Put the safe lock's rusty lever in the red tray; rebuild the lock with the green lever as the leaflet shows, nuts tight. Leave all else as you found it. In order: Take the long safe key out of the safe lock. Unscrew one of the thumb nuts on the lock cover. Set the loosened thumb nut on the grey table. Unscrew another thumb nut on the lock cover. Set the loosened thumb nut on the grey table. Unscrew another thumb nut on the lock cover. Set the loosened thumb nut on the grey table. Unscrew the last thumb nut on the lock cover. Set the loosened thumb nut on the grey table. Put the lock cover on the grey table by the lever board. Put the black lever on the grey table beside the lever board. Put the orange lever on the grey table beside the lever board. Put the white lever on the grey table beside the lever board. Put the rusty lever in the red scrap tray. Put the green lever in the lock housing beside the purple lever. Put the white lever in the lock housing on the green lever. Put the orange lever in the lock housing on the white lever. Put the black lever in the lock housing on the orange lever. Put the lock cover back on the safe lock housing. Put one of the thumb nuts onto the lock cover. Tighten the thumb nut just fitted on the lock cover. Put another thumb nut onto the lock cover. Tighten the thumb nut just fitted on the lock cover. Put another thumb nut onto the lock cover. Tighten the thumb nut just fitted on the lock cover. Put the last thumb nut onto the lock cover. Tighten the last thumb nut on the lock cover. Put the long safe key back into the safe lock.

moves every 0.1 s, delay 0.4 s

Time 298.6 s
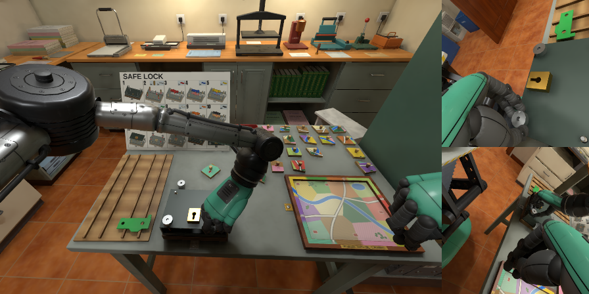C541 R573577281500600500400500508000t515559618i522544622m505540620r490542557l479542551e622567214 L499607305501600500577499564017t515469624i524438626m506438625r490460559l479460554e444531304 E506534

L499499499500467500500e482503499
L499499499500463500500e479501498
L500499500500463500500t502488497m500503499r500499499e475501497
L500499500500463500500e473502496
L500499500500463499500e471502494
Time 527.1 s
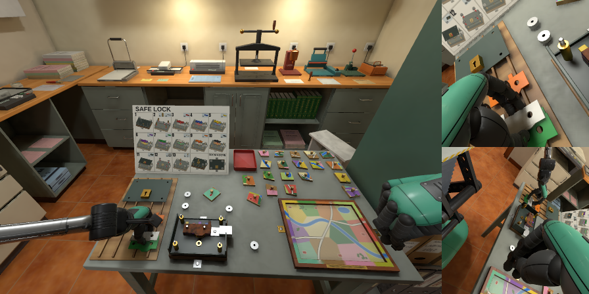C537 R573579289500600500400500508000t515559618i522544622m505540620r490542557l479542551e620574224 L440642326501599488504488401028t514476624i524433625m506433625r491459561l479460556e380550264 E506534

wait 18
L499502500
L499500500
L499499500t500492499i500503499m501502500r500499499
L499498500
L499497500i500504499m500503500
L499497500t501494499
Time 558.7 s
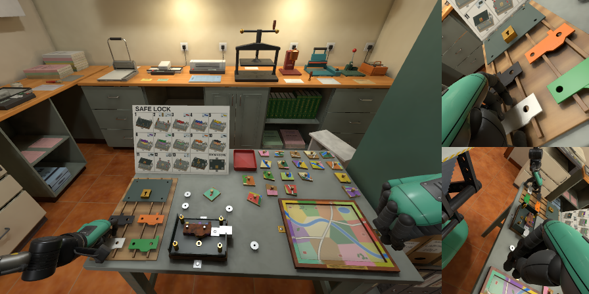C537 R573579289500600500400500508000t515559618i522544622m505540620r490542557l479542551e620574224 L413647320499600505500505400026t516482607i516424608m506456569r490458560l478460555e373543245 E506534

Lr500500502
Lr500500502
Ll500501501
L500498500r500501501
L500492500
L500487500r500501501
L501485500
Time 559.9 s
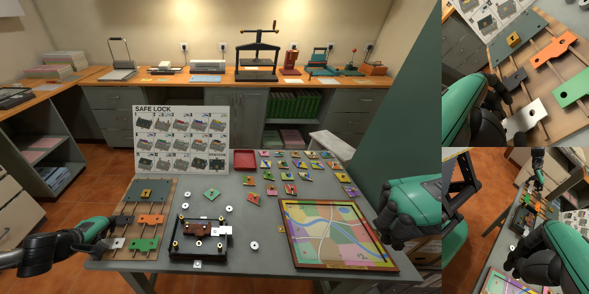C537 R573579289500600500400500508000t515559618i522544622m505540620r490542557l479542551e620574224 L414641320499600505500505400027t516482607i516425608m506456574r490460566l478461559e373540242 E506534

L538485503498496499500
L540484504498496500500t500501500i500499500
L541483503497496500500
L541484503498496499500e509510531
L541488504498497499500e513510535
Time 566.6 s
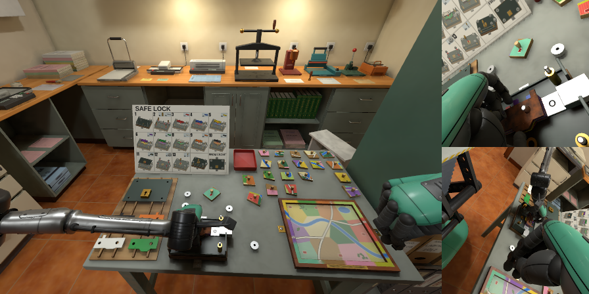C537 R573579289500600500400500508000t515559618i522544622m505540620r490542557l479542551e620574224 L481639327500600500510500401024t516480607i516426608m506456574r490460566l478461559e403564288 E506534

Lt500498499i500503498
Lt501495499i501504498m500500497r500500497l501500498
hold
Li501505498m500500497r500500497l501499497
Lt500497499m500500497r500500497
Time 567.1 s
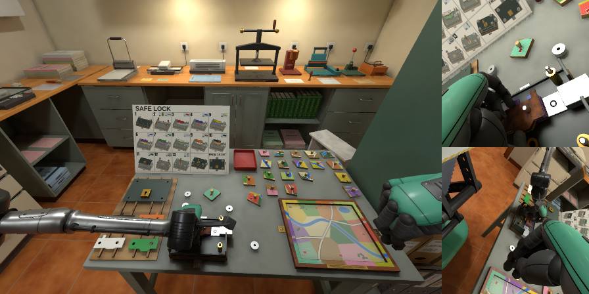C537 R573579289500600500400500508000t515559618i522544622m505540620r490542557l479542551e620574224 L481639327500600500511500401023t516481607i517431609m506456574r490460566l478461559e403564287 E506534

Lm500500497l500500498
Lm500500497r500500497l500500498
hold
Lm500500497r500499498l500499498
hold
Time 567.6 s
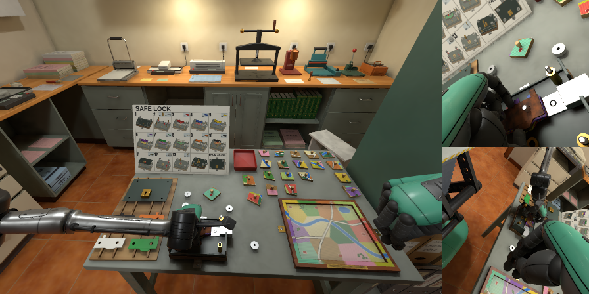C537 R573579289500600500400500508000t515559618i522544622m505540620r490542557l479542551e620574224 L481639327500600500510500401020t517478606i517430608m506456570r490460562l479460556e403564288 E506534

hold
Lm500499499r500499498l500499499
L501499500
L501497500
L501495500
L501493500e501495502
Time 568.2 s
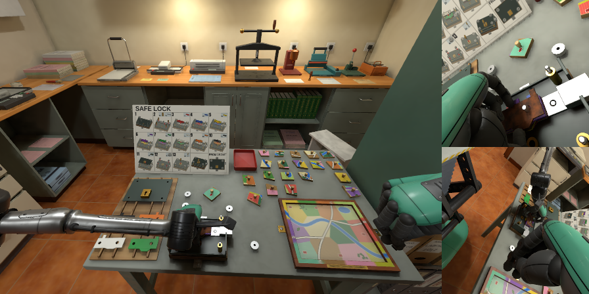C537 R573579289500600500400500508000t515559618i522544622m505540620r490542557l479542551e620574224 L481639327500600500510499401020t517478606i517430608m506456565r490459558l478459553e403564288 E506534

L501492500r500499500
L501492500t500499499i501504498
L501493500i501505498m500501501r500500501l501501501
L501493500t500498499
L501493500
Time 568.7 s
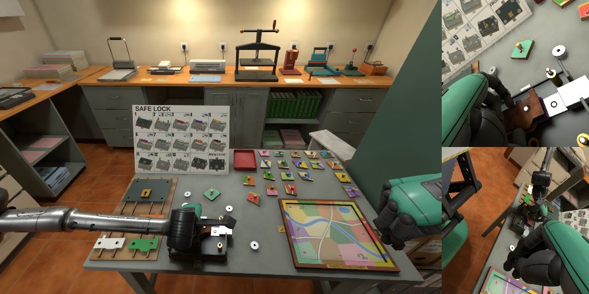C537 R573579289500600500400500508000t515559618i522544622m505540620r490542557l479542551e620574224 L481637327500600500510500401020t516478607i517430608m506455565r490458557l478459552e403563288 E506534

Lt501496499i501504499m500499499r500499499l500500499
Li500503500l500499499
Lt501498501i500501502m500501509r500502508l500502507
Lt501496501i500503502
Lt500496501i500504501l500501506
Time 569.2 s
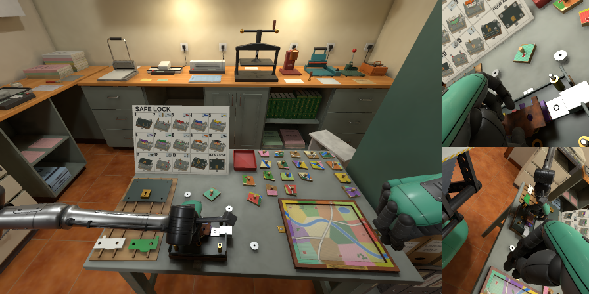C537 R573579289500600500400500508000t515559618i522544622m505540620r490542557l479542551e620574224 L481634327500600500510500401015t516476606i518435606m506456565r490458558l479459553e402562288 E506534

Lt500495500i500505500
Lt500496500i501505500
Li500503500
L500499499500504500500t500506500i499490500
L500499498500510500500t499510501i498487499
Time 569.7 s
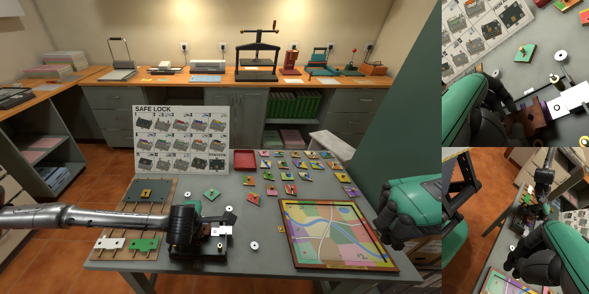C537 R573579289500600500400500508000t515559618i522544622m505540620r490542557l479542551e620574224 L481634327500600500510500401006t517470607i518440608m506457574r490460566l479461560e402562288 E506534

L500498498500514500500t500503500i499493500
L501498497500515500500t499504500i499494500
L501499497500511500500t499508500i499491500
Lt499511501i499490499
Lt499507500
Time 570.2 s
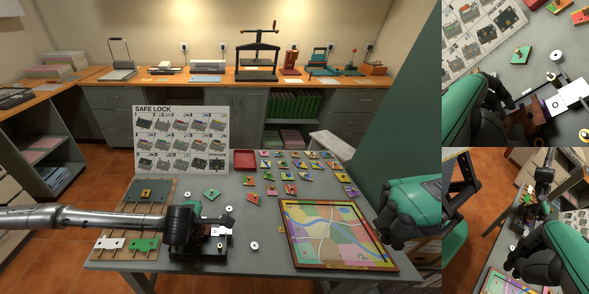C537 R573579289500600500400500508000t515559618i522544622m505540620r490542557l479542551e620574224 L481634326500600500498500400015t517475607i517432608m506457574r490460566l479461560e400561287 E506534

hold
Li500499500
hold
hold
hold
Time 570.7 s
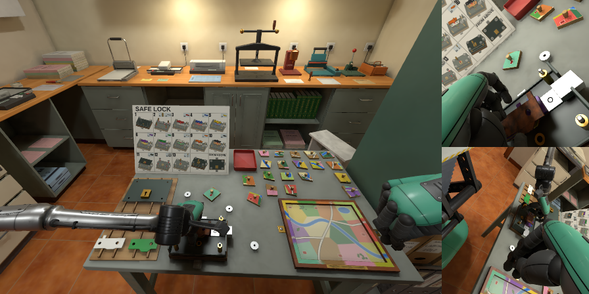C537 R573579289500600500400500508000t515559618i522544622m505540620r490542557l479542551e620574224 L481634326500600500488500401030t516484607i516422607m506457574r490460566l479461560e398559286 E506534

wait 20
L499500500501500499500
L499500500502501498500
L499500500502501498500
L499500499502501498500
L499500499502501498500
L499500499502500497500
L500500500503500497500
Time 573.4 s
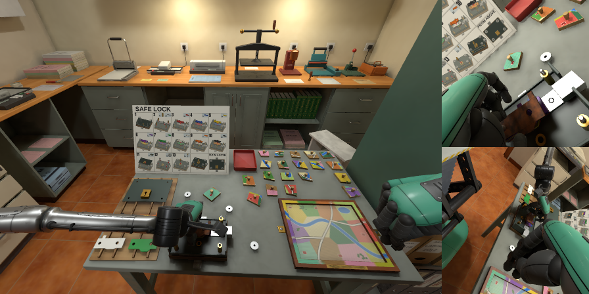C537 R573579289500600500400500508000t515559618i522544622m505540620r490542557l479542551e620574224 L481634326502600502488502401030t516484607i516422607m506457574r490460566l479461560e397560284 E506534

L500500500503501498500
L500500500502501498500
L499500500502501498500i500501500
L499500499502500497500
L499501499502500497500e497498498
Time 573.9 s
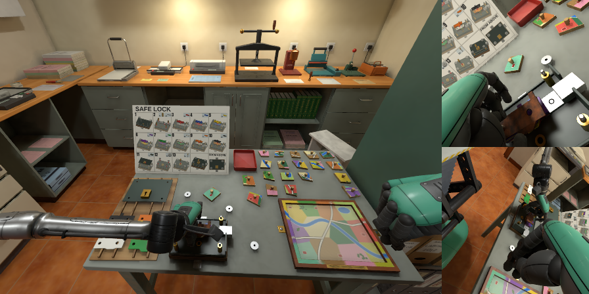C537 R573579289500600500400500508000t515559618i522544622m505540620r490542557l479542551e620574224 L481634326506600506487507401030t516484607i516422607m506457574r490460566l479461560e395560282 E506534

L500500500502501498500
L500500500503501498500
L499500500502500498500
L499500499502500498500
L499500500502501497500
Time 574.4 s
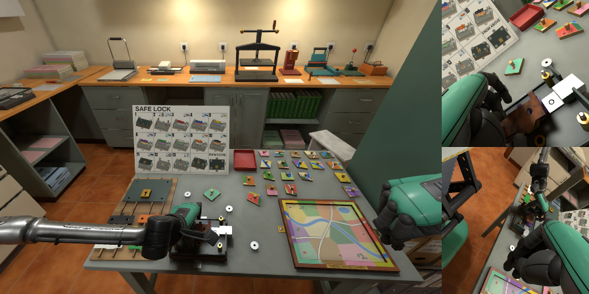C537 R573579289500600500400500508000t515559618i522544622m505540620r490542557l479542551e620574224 L481634326511599510486511402029t516484607i516423607m506457574r490460566l479461560e394559281 E506534

L499501499502501497500
L499501500502501498500
L500502500502500498500
L500503500
L500503500
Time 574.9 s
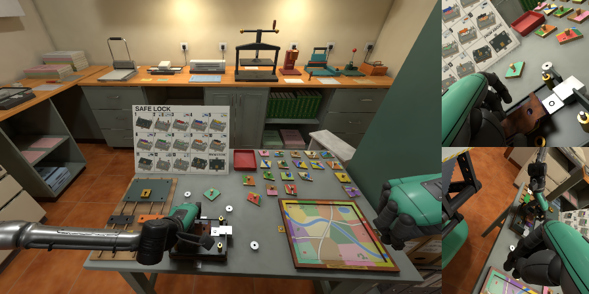C537 R573579289500600500400500508000t515559618i522544622m505540620r490542557l479542551e620574224 L481634326515598513486516402029t516484607i516423607m506457574r490460566l479461560e392560279 E506534

L501503501
L501504501
L501504501
L500504500
L500503500
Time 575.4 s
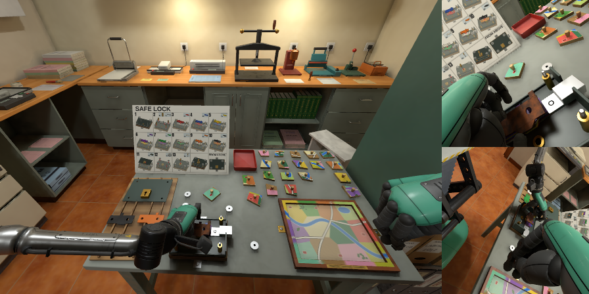C537 R573579289500600500400500508000t515559618i522544622m505540620r490542557l479542551e620574224 L481636326517597515486518403029t516484607i516423607m506457574r490460566l479461560e392561278 E506534

hold
hold
hold
hold
hold
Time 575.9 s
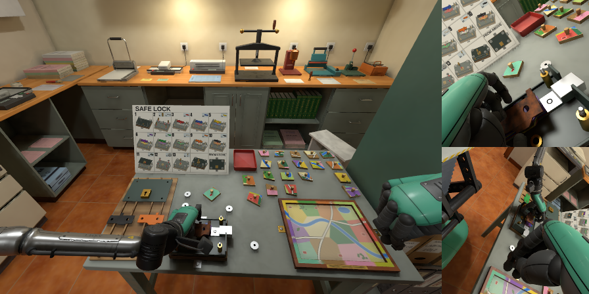C537 R573579289500600500400500508000t515559618i522544622m505540620r490542557l479542551e620574224 L481637326517597515486518403029t516484607i516423607m506457574r490460566l479461560e392562278 E506534

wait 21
L501499500
L502498500
hold
hold
Lt500498499i500503500
Lt501495499i501505500
hold
Lt501496500i501505500
Lt500502500i500505500
Li500505500
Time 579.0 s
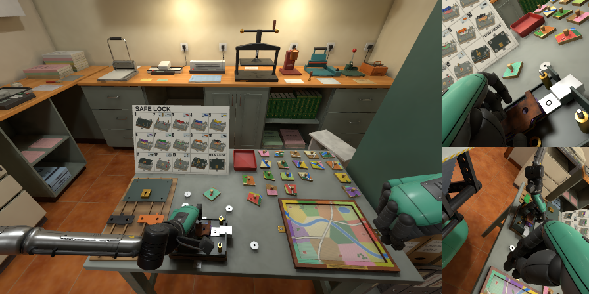C537 R573579289500600500400500508000t515559618i522544622m505540620r490542557l479542551e620574224 L482637326517597515486518403027t516483607i516424607m506457574r490460566l479461560e393562279 E506534

Li500505500
Li501505500
Lt500499500i500501500
Lt500496500i500502499m500500498r500500498l500500498
Lm500500497r500500497l501500497
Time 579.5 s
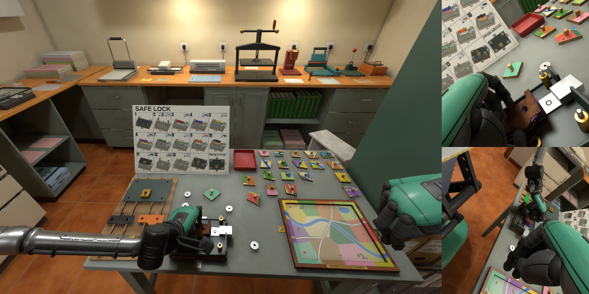C537 R573579289500600500400500508000t515559618i522544622m505540620r490542557l479542551e620574224 L482637326517597515486518403022t516482606i517432607m506457574r490460566l479461560e393562279 E506534

Lt500496499i501504498m500500497r500500497
Li501505498m500500497r500500497l501499497
Lm500500497r500500497
Lm500500497r500500497l500500498
Lm500500497r500500497l500500498
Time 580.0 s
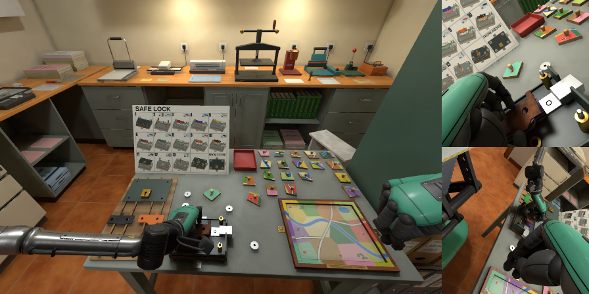C537 R573579289500600500400500508000t515559618i522544622m505540620r490542557l479542551e620574224 L482637326517597515486518403021t517480607i517432608m506457572r490460564l479461558e393562279 E506534

hold
Lm500500497r500499498l500499498
hold
hold
Lm500499499r499498499
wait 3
